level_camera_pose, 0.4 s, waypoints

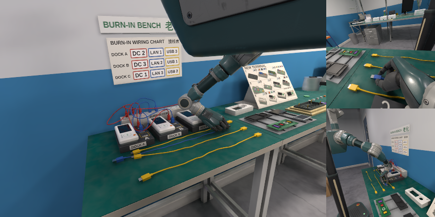R 276 327 670, 65 71 28, 40 0 -92, 1, tips 16 36 124, 16 60 126, 6 44 68, -10 40 60, -21 40 54. Base. Camera 345, -2 31 95, 100 7 0
R569582418565571528540500408001t500500500i500500500m500500500r500500500l500500500 B500500500

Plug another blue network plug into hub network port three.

R563561418553581523525511404000t500510497i501488496m500500496r500501497l500501498
